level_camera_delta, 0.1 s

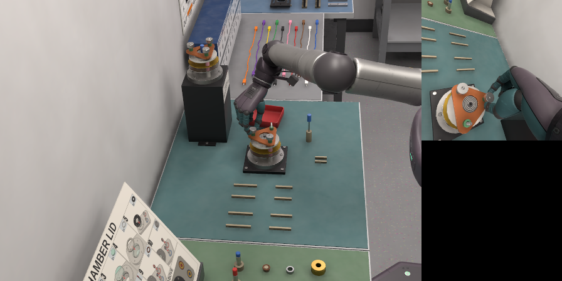R 39 1056 1460, 0 100 0, -78 0 -62, 7, tips 13 31 125, 16 62 126, 7 44 70, -10 42 62, -21 40 56. Base. Camera 1180, -5 60 80, 100 8 0

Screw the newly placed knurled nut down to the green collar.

R500500500500500500499t504499500i499501500m500500500r500500500l500500500 B500500500
